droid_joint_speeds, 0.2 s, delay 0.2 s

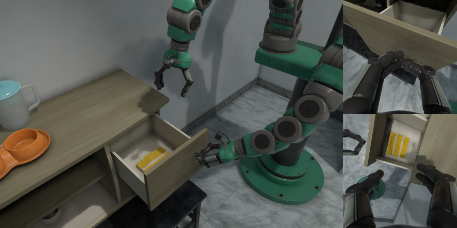R joints -5 15 7 14 -13 22 70, 764 -275 926, 17 -6 -98, 32 -94 12, 70, tips 0 -44 146, 12 43 147, -12 43 146. L joints -6 23 -1 18 94 15 -45, 803 -107 733, 36 -75 -56, -90 -43 -1, 0, tips 0 2 141, 12 0 144, -12 0 144. Camera 1279 233 1407, -55 -55 -64, -70 72 -2

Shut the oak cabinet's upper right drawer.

[0.11, -0.09, 0.03, 0.06, -0.07, 0.01, -0.09, 0.45, 0.000, 0.000, 0.000, 0.000, 0.000, 0.000, 0.000, 0.000, 0.000, -0.21, 0.02, -0.03, -0.04, 0.13, -0.05, 0.12, 1.00, 0.000, 0.018, 0.011, 0.000, -0.013, 0.007, 0.000, -0.017, 0.007]
